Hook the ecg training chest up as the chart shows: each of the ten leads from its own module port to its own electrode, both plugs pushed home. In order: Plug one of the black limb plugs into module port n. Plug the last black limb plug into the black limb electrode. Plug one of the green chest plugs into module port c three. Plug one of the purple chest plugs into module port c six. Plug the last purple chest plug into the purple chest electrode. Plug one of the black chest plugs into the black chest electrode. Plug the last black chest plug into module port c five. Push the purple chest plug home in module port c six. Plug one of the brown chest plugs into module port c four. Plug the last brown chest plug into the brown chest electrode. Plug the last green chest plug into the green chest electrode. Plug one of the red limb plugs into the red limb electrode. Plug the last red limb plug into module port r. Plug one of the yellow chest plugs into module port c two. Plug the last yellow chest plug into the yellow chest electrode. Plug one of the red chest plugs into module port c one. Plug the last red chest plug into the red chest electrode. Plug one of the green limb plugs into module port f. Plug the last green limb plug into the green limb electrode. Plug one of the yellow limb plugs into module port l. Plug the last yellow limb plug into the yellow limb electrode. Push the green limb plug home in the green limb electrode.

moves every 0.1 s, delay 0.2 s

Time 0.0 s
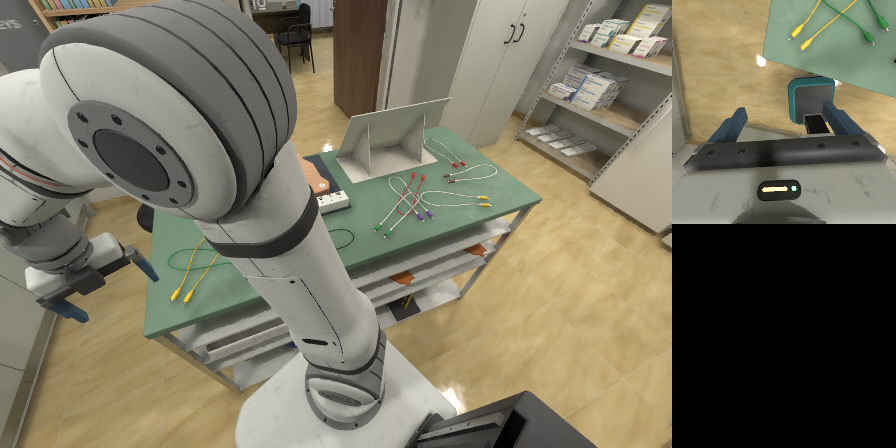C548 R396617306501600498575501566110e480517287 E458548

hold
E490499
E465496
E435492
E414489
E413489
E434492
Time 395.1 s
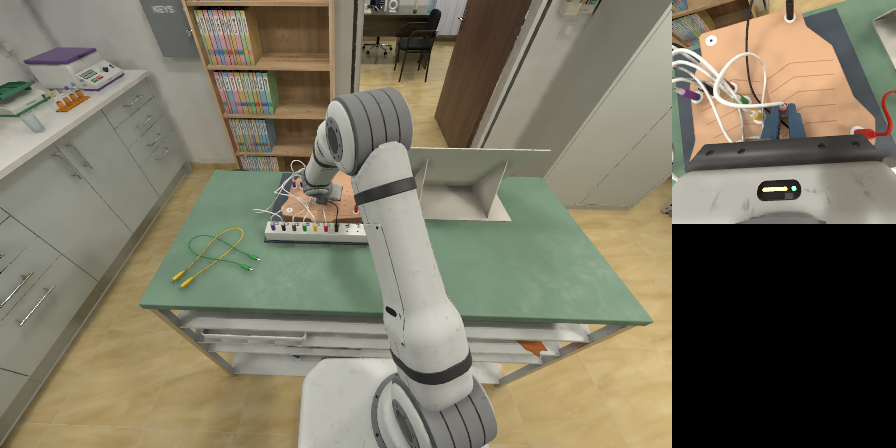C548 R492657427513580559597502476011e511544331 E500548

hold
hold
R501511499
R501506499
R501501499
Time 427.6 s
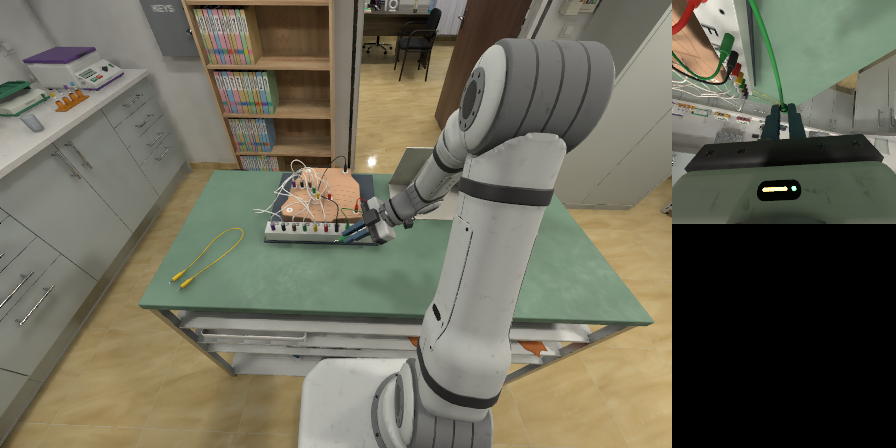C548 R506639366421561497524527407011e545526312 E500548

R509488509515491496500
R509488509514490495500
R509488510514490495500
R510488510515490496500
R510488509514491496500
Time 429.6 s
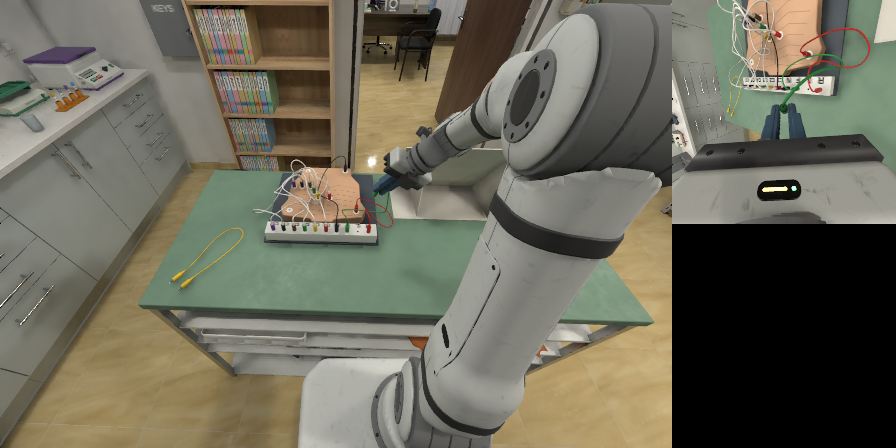C548 R526613383445581521584555506011e544518292 E500548

R511487509512489492500
R510488509512490491500
R510489508512490491500
R510489509511490491500
R510488509511490491500
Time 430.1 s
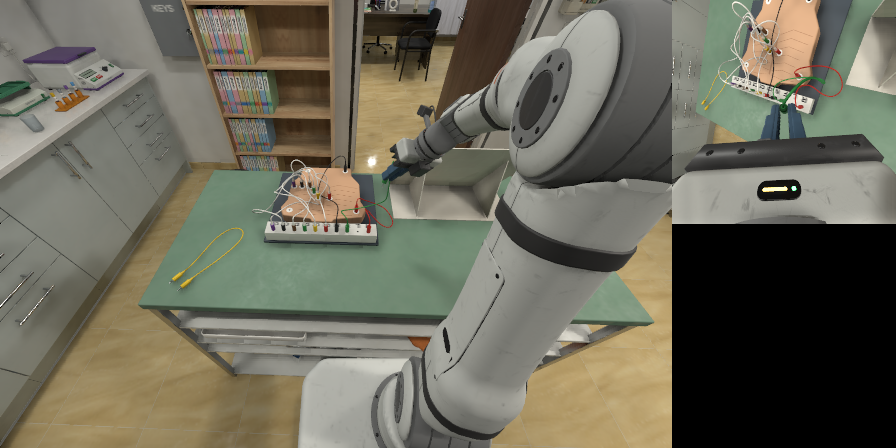C548 R531607387453583528587539531011e543517288 E500548

R509488509511489490500
R508488510511489490500
R503487517510490490500
R495485524509492491500
R484486530506495494500
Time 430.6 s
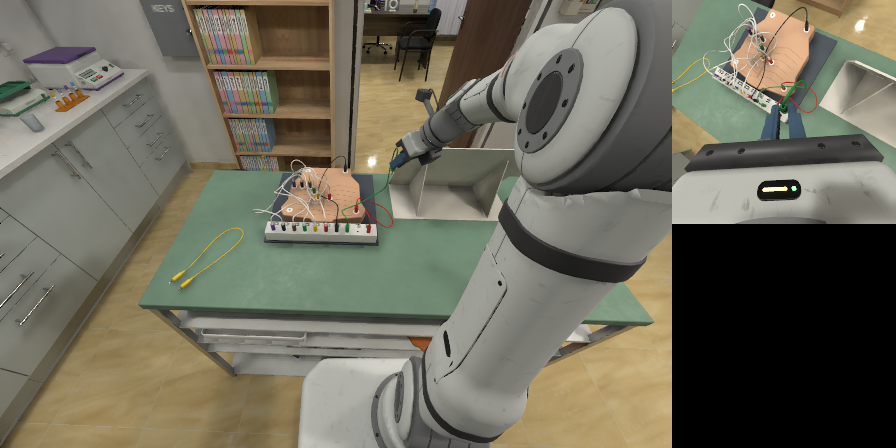C548 R536601392461584537583515554011e543516286 E500548

R475487534503497497500
R469488535
R467488534
R470488531
R475490527
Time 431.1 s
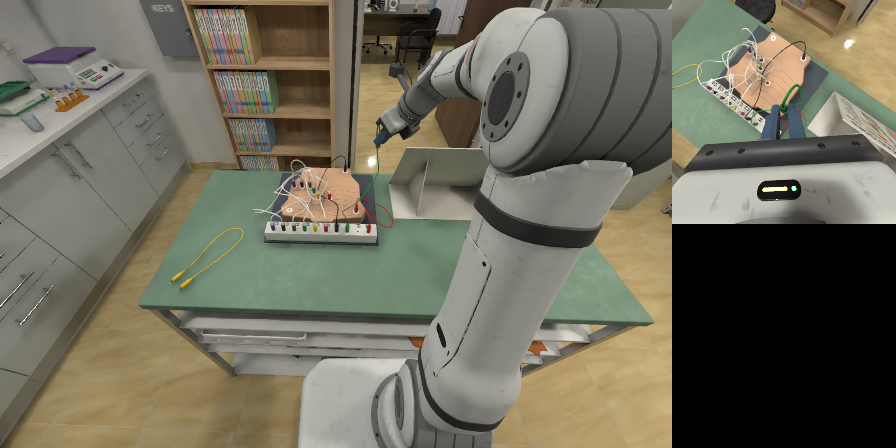C548 R527595408466585541578501562011e541519294 E500548

R481492520
R487494514501500501500
R493496508
R497498504
R499499501
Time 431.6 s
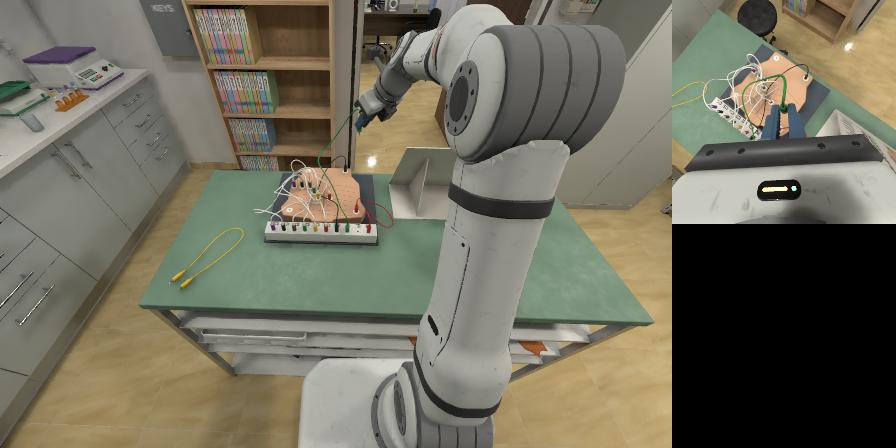C548 R514589421465584542579502562011e538523305 E500548

hold
hold
hold
hold
hold
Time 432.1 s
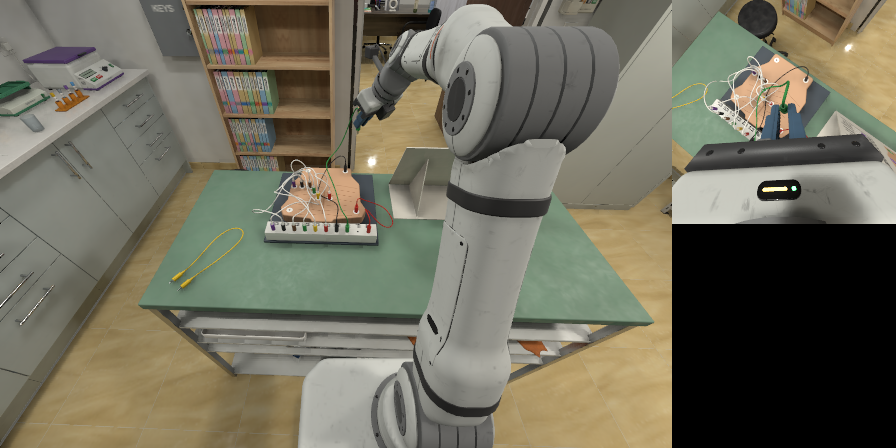C548 R514589422465584542579502562011e538523305 E500548

hold
hold
R496505506
R490511513500499500500
R485518521500498500500
